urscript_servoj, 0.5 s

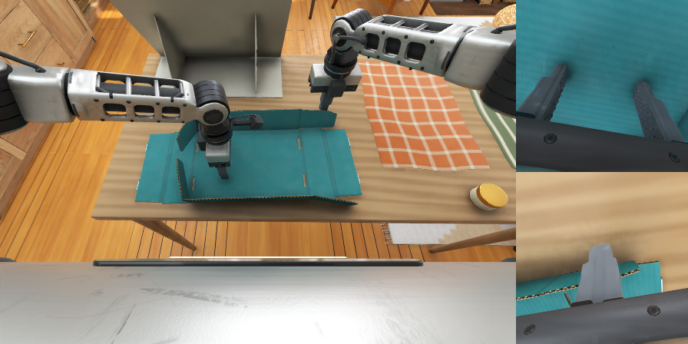R joints 74 24 -95 58 -97 73 -147, 550 -183 48, 0 0 -100, 4 -100 0, 0. L joints 70 27 -104 96 69 -70 -13, 391 86 15, -1 0 -100, -100 -3 1, 69. Torso joints 451. Base. Head 0 63. Camera 101 0 524, 45 0 -89, 0 -100 0
servoj([1.2861, 0.4256, -1.6559, 1.0196, -1.6908, 1.2680, -2.5606]) # right
rq_move(255) # right
servoj([1.2232, 0.4709, -1.8093, 1.6782, 1.2064, -1.2304, -0.2278]) # left
rq_move(95) # left
set_torso([0.451])
set_base([0.000, 0.000, 0.0000])
set_head([0.0001, 1.1002])

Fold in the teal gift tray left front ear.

servoj([1.2809, 0.4815, -1.6703, 1.1551, -1.7177, 1.2596, -2.4657]) # right
servoj([1.2101, 0.4620, -1.8117, 1.6475, 1.2231, -1.2205, -0.2529]) # left
rq_move(94) # left
set_torso([0.450])
set_head([0.0022, 1.0992])
